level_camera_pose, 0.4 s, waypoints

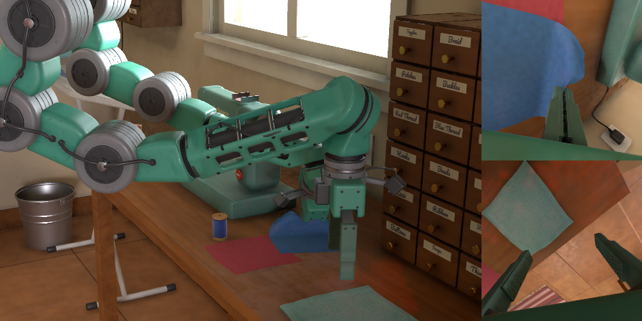R 161 489 1076, 0 100 0, 3 0 -100, 104. L 149 623 1573, -9 77 63, -10 -64 76, 1. Base. Camera 659, 0 29 96, 100 0 0
R540622519500600500503500400104 L537656643491577563490436576001 B500500500

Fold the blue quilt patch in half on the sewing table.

L539656629491576565490435575000
